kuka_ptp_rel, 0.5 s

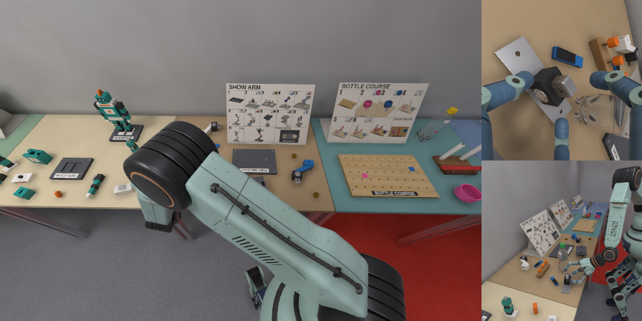R joints -47 52 106 70 -48 37, 473 321 70, 76 -13 -64, 17 -91 39, 69, tips 0 -43 147, 37 21 147, -37 21 147. Torso joints 262. Base. Camera 42 188 780, 55 -18 -82, -30 -95 0

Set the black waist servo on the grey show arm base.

PTP_REL {A1 2.67, A2 3.47, A3 -4.43, A4 -2.00, A5 1.29, A6 -0.69}
GRIP(69.5)
